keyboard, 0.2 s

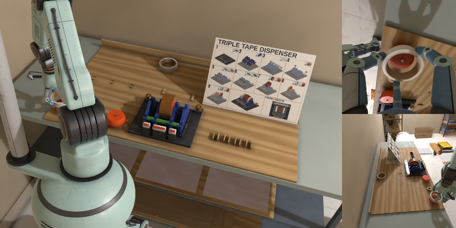R -436 944 1067, 2 100 4, 52 -4 86, 82, tips 0 -40 146, 48 19 147, -51 21 147. Base. Camera 1035, 2 69 72, 100 -3 0

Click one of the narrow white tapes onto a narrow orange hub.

> a1 f5 x15
